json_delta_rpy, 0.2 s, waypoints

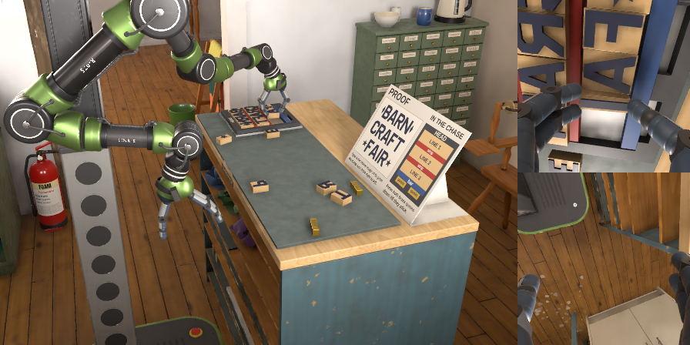R 108 -225 96, 27 -3 -96, 96 -11 27, 126, tips 0 -75 146, 12 74 147, -12 74 147. L 577 548 56, -8 -2 -100, 100 4 -8, 44, tips 0 32 145, 12 -30 147, -12 -29 146. Base. Camera -68 -1429 876, 25 85 -47, 96 -29 -1

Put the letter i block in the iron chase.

{"right": {"index": {"index_x": 0.0, "index_y": -0.1, "index_z": 0.0}, "middle": {"middle_x": 0.0, "middle_y": -0.1, "middle_z": 0.0}}, "left": {"position": {"x": -0.6, "y": 1.1, "z": -1.2}, "rotation": {"roll": 0.2, "pitch": -0.2, "yaw": 0.0}, "grip": 0.23, "thumb": {"thumb_x": 0.0, "thumb_y": -10.8, "thumb_z": -2.3}, "index": {"index_x": 0.0, "index_y": 8.8, "index_z": -2.2}, "middle": {"middle_x": 0.0, "middle_y": 7.8, "middle_z": -1.9}}, "base": {"forward": 0.0, "left": 0.1, "turn_left": 0.0}}
